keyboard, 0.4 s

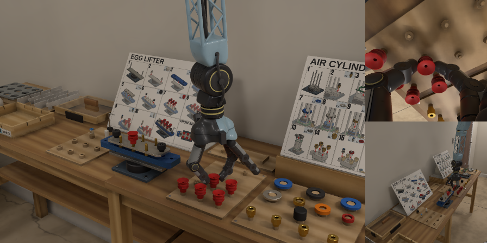R 81 547 999, 5 100 2, 93 -5 36, 24, tips 0 -25 175, 30 112 167, 0 22 177, -30 112 168. Base. Camera 1381, 0 36 93, 100 1 0

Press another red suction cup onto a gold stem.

> r5 x15 index 0 -10 6
